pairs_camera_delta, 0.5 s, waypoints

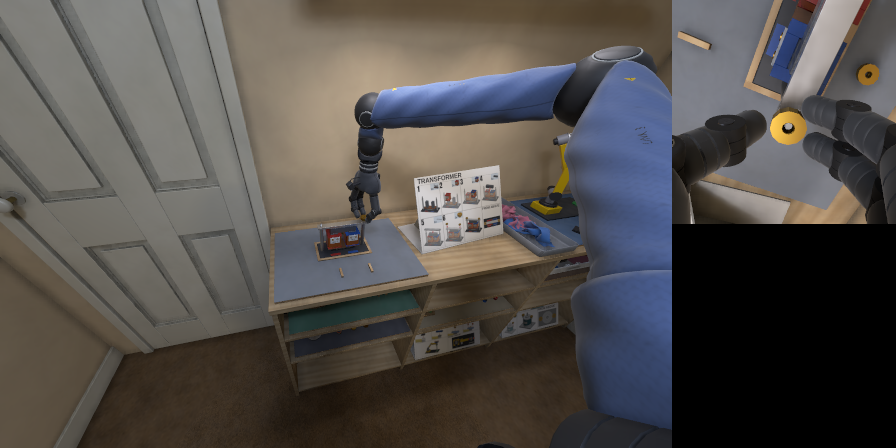R 105 -33 832, 0 81 59, -52 -50 69, 26, tips 0 -24 176, 15 22 177, -15 26 178. Camera 631, 0 -81 -59

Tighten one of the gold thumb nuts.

position x=+3 y=-1 z=+2 rotation rx=-0.3 ry=-43.4 rz=-31.6 grip=+4 thumb thumb_x=+0 thumb_y=-2 thumb_z=+1 index index_x=+0 index_y=+3 index_z=+1 middle middle_x=+0 middle_y=+0 middle_z=+0
